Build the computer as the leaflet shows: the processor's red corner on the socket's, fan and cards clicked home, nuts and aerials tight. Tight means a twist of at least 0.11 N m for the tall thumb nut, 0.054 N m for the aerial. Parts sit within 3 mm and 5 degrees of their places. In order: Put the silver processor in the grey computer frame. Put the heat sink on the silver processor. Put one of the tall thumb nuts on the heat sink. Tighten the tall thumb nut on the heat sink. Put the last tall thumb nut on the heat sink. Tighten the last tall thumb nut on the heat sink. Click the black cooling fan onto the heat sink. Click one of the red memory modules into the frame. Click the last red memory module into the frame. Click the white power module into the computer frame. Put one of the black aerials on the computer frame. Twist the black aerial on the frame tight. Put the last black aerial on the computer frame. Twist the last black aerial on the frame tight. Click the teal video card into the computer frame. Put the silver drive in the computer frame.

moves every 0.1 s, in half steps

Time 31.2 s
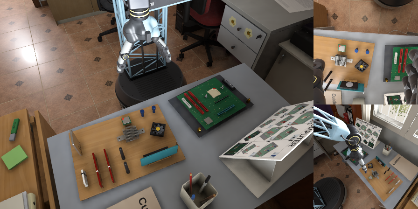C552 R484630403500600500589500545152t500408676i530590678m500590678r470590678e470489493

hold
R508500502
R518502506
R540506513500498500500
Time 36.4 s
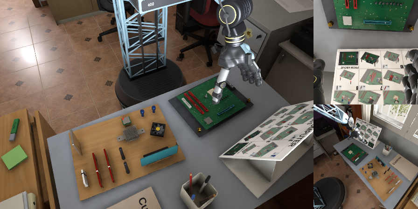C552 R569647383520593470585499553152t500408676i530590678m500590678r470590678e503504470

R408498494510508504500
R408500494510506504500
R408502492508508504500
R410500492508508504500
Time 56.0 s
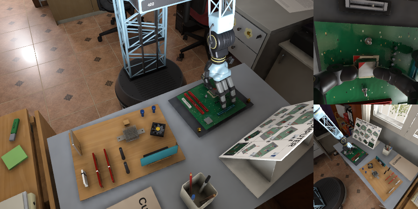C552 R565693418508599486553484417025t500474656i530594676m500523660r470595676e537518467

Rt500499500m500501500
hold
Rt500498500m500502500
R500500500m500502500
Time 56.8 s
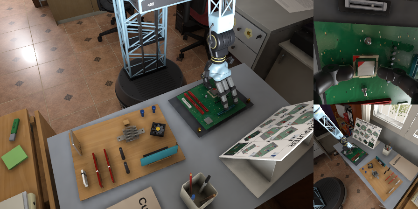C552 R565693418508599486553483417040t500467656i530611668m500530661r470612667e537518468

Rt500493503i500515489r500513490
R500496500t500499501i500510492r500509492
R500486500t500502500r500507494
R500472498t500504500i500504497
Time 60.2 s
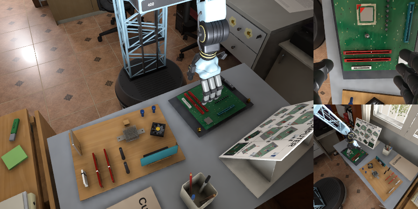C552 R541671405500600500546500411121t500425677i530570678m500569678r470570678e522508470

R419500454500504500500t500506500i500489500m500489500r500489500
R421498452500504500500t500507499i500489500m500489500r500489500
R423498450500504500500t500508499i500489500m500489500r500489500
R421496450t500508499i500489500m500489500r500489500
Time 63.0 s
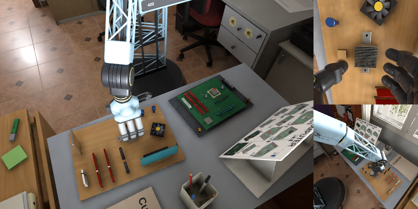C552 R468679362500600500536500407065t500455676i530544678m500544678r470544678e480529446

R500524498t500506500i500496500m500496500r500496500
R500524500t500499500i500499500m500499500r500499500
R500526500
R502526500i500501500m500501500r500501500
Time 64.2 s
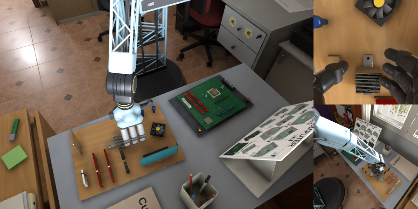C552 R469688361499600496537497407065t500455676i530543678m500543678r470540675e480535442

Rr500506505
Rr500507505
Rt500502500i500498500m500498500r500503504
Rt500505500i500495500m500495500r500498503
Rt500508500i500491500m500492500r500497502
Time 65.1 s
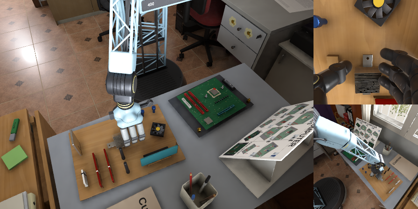C552 R469688361499600495537496407050t500462676i530535678m500535678r470539675e480535442

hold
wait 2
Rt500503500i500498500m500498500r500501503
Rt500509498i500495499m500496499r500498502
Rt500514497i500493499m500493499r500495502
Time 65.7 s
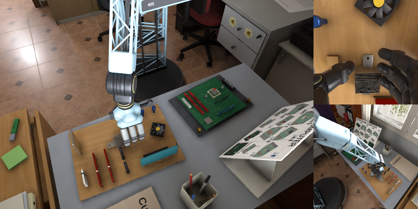C552 R469688361499600496537496407038t500469675i530530678m500531677r470539675e480535442

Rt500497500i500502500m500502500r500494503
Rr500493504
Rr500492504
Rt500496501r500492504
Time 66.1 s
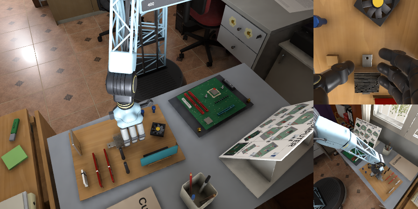C552 R469688361499600495537496407043t500466675i530533678m500533678r470537677e480535442

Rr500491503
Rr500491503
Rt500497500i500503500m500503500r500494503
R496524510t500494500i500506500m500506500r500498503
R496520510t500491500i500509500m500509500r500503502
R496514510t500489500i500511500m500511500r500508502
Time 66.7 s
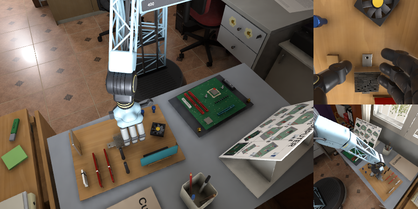C552 R469688361499600495537496407055t500460676i530538678m500538678r470537678e480534443

R496504510t500491500r500509502
R496492506r500509502
R498482502r500508501
R498478500r500506500
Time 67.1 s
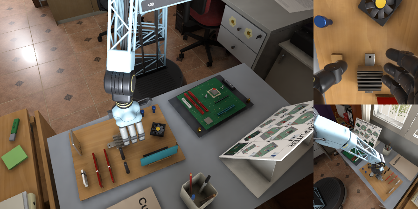C552 R468686362500600499536499407071t500452676i530546678m500546678r470547680e479534443

R500476500r500501498
R500482500r500498498
R500488500
hold
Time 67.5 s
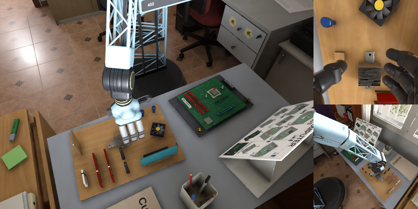C552 R468682362500600500536500407071t500452676i530546678m500546678r470547678e480532444

hold
hold
R496500498t500501500i500499500m500499500r500499500
R492500496498500500500t500503500r500498500
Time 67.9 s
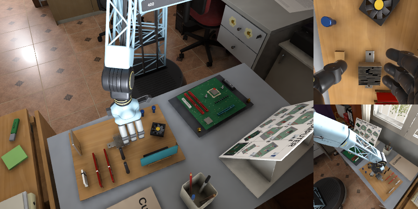C552 R468682362500600500536500407071t500452676i530546678m500546678r470546678e479532444

R486502492496498498500t500501500r500499500
R480504490494498498500t500504500i500498500m500498500r500498500
R474504489494498498500t500500501i500499500m500499500r500499500
R474506487492498496500t500499500
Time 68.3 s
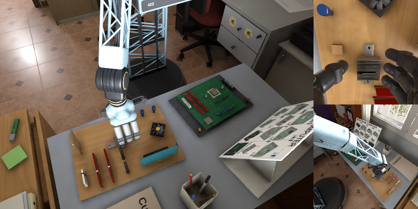C552 R464682360501600497537497407067t500454676i530545678m500545678r470545678e476532444

R472506485492496496500t500499500
R472506487492498496500
R478510489494498498500
R486516490496498498500
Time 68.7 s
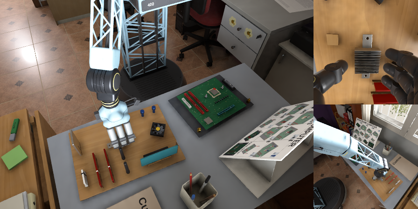C552 R459684357503600492539491408068t500453676i530545678m500545678r470545678e470534444

R494524492
R500528494
R502528498498500500500
R502528500
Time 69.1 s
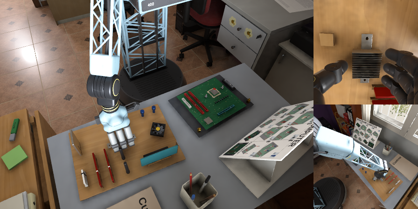C552 R458690356504599491540490409068t500453676i530545678m500545678r470545678e468537442

R500520502
R500512500
hold
R500504500
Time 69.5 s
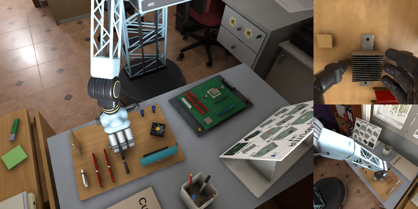C552 R458692356504599491539490409068t500453676i530545678m500545678r470545678e468539441

hold
hold
R500502500502500500500t500503500i500497500m500497500r500497500
R500502502506500502500t500507500i500493500m500493500r500493500
Rt500510500i500490500m500490500r500490500
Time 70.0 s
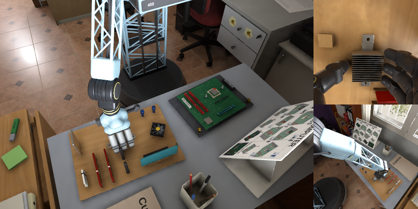C552 R458692356503600494540493408061t500457676i530541678m500541678r470541678e469540441

Rt500501500i500499500m500500501r500499500
Rt500507499i500497500m500497500r500497500
Rt500513497i500495499m500495499r500495499
Rt500518496i500492498m500491498r500491498
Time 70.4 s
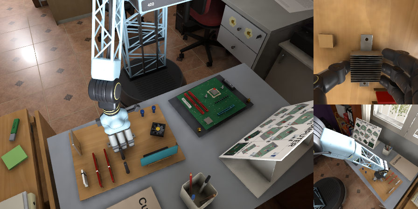C552 R458692356503600494540493408054t500461676i530538678m500538678r470538678e469540441

R500498500t500515496i500492498
Rt500517496i500489498m500490498r500489498
hold
R500498500
R500490500
R498478502
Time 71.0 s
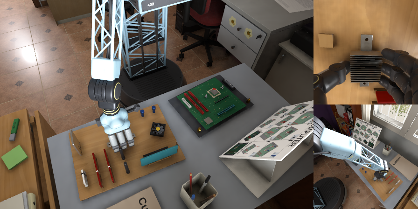C552 R458691356503600494540493408052t500461675i530537678m500537678r470537678e469540441

R500458508
R502444512
R512438516
R523444521
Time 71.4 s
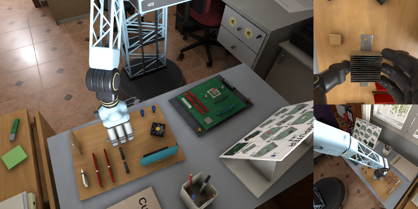C552 R459681358503600493540492408052t500461675i530537678m500537678r470537678e470532445

R539454529
R549458535
R555464535
R555468535
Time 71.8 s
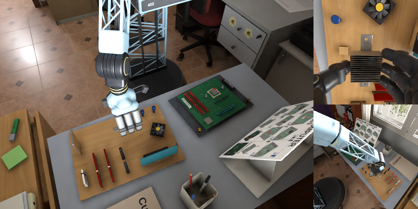C552 R466674364503600493540492408052t500461675i530537678m500537678r470537678e476522451

R559476537
R561482539502498500500
R565492536502496500500
R565498534
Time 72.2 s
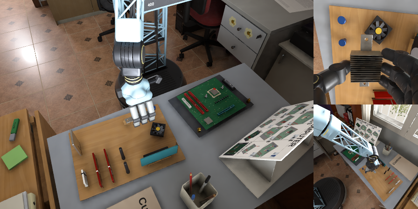C552 R479669371503600493540493409052t500461675i530537678m500537678r470537678e483516456

R567500534500496500500
R567500538500496500500
R565500538502496500500
R565502538502496500500
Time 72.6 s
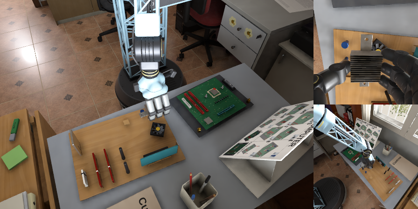C552 R494670379503600494543493410052t500461675i530537678m500537678r470537678e490513459

R565500536500496500500
R565500536500496500500
R563502535502496500500
R563504535502496500500
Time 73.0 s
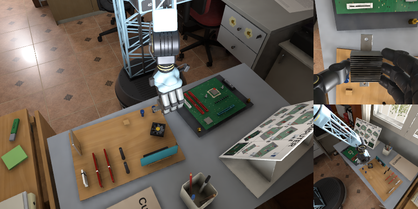C552 R507670387503600494545493411052t500461675i530537678m500537678r470537678e498510462

R565502534500496500500
R567502538500496498500
R565500538500496498500
R563502537500496500500
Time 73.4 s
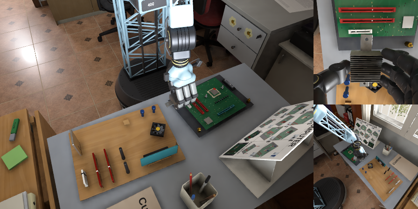C552 R520671394504600494548493412052t500461675i530537678m500537678r470537678e505508465

R565502537500496500500
R565502536500496500500
R565500534500496500500e547494521
R569498534500496500500
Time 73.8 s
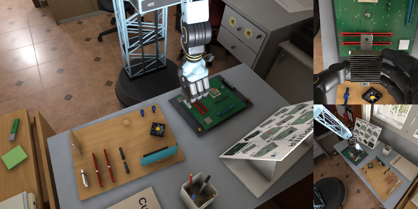C552 R533671401504600494550493414052t500461675i530537678m500537678r470537678e513507469

R569500536
R565502536500496500500
R563504537
R563508537500496500500
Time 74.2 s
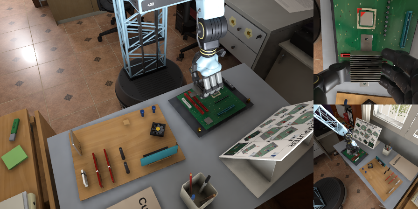C552 R546672407504600494552493415052t500461675i530537678m500537678r470537678e522506473

R563514535
R561520535
R559524533
R551524529
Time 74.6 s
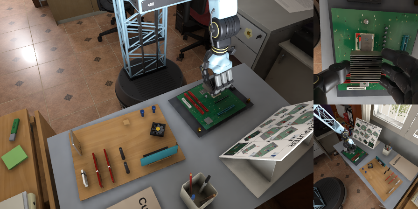C552 R560676415503600494553493416052t500461675i530537678m500537678r470537678e531508475

R538520519
R524512511
R512504506
hold
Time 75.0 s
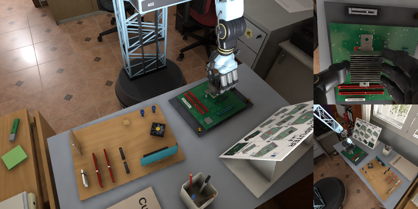C552 R566679418503600494553493416052t500461675i530537678m500537678r470537678e536510475

hold
hold
R500500502
R500504502
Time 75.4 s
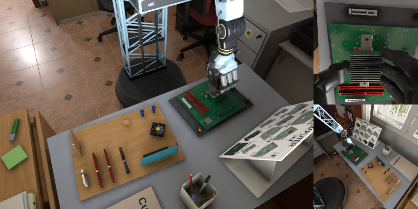C552 R566679418504600494553493416052t500461675i530537678m500537678r470537678e536510475

R498508500
R496512500
R496514500
R496514502
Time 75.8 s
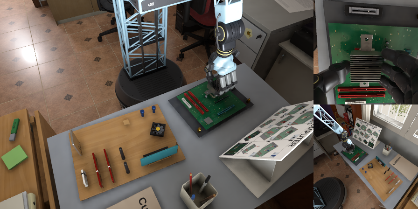C552 R565682418504600494553493416052t500461675i530537678m500537678r470537678e536512474

R498510500
hold
R500500500
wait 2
R500500502
R500502502
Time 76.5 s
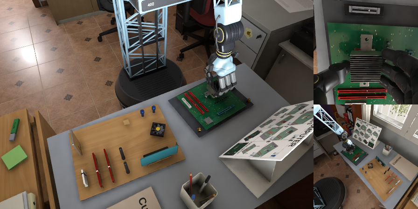C552 R565683418504600494553493416052t500461675i530537678m500537678r470537678e536513473

R500504500
R500504500
R500504500
R500506500
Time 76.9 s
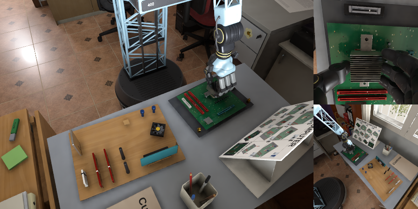C552 R565684419504600494553493416052t500461675i530537678m500537678r470537678e537513472

R502506500
R502508500
R500508502
R498508500
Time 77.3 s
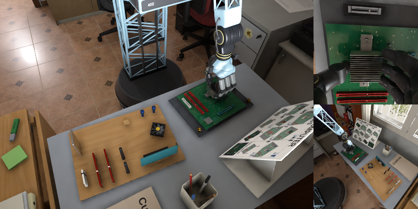C552 R565685419504600494553493416052t500461675i530537678m500537678r470537678e537514471

R498506500
R500506500
R500506500
R500504500
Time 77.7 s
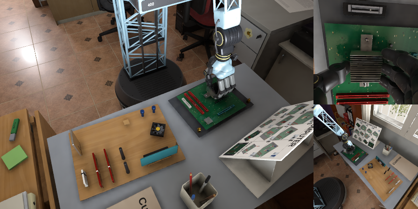C552 R565687419504600494553493416052t500461675i530537678m500537678r470537678e538515471

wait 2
Rt500509498i500495499m500495499r500495499
R500500500t500499500i500499500m500499500r500499500
Ri500501500m500501500r500501500
hold
R500498500t500500499i500501500m500501500r500501500
R500494500t500499500i500501500m500501500r500501500
R500484500t500495500i500505500m500505500r500505500
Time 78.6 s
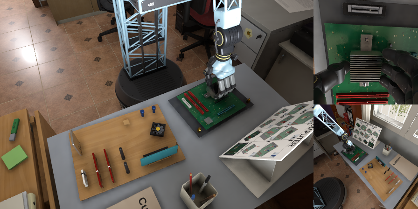C552 R565686419504600494553493416057t500459675i530539678m500539678r470539678e537515471

R500474500t500490500i500509500m500508500r500508500
R500462500
R500456502t500495500r500505500
R496454500m500502500
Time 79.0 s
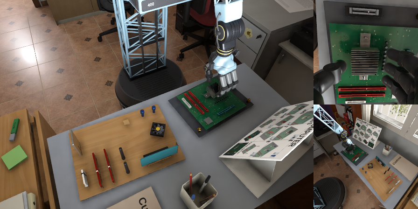C552 R565679419504600494553493416072t500450675i530547678m500546678r470546678e535510475

R492458496
R492474496
R498490498
hold
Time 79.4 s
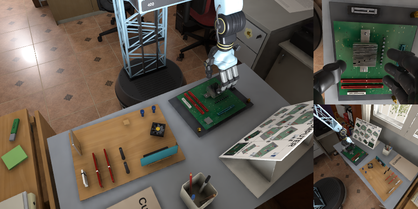C552 R564674418504600494553493416073t500450675i530548678m500547678r470547678e533507478

hold
R492498498500494500500t500502500i500498500m500498500r500498500
R484498496500488500500t500505500i500495500m500495500r500495500
R470496491502478502500t500509500i500492500m500491500r500491500
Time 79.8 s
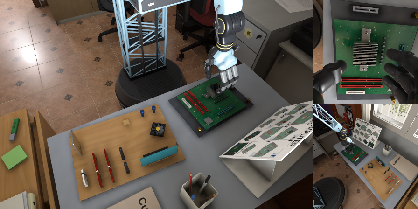C552 R563673418504600494557493418070t500452675i530546678m500545678r470546678e531507477

R458496485502472502500t500511500i500490500m500489500r500489500
R452494483502466502500t500512500i500489500m500489500r500489500
R450494483500464502500t500511500i500488500m500490500r500489500
R452494483500462502500t500504500i500498500m500498500r500498500
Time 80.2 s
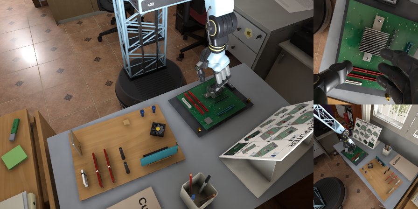C552 R554672415503600496574495433045t500464676i530533678m500532678r470533678e523506473

R452496481502462502500t500500501i500501500m500500501r500499500
R450496481502462502500t500502500i500499500m500498500r500498500
R450496483502462502500i500499500m500499500r500499500
R450496483502464502500t500509498i500495499m500495499r500495499
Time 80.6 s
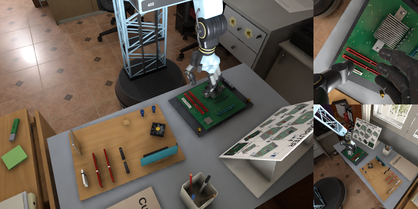C552 R544671411503600498589496455041t500466676i530532678m500531678r470531678e512506470

R450494483502464502500t500502500i500498500m500498500r500498500
R450494483500462502500t500502500i500499500r500499500
R448494483500462502500t500507498i500496499m500496499r500496499
R450496483502462504500t500499500i500499500m500499500r500500501
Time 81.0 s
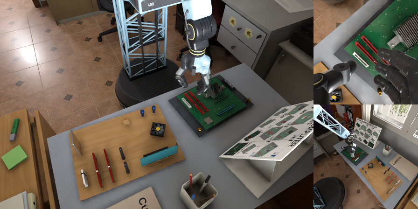C552 R534670408502600499598498481033t500471675i530529677m500528678r470528678e502506467

R450496481502464504500t500498501i500499501
R454496481500464502500
R454498483500464502500
R456504485500462502500m500501500
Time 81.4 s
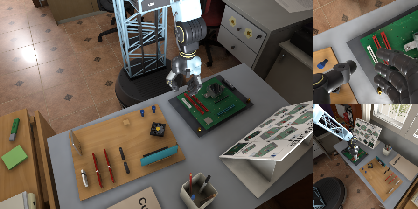C552 R525670405501600500600499504034t500470676i530529678m500528678r470529679e494506465

R458506483500462500500r500500499
R460508483500462500500
R458508483500464500500
R460510485500462500500
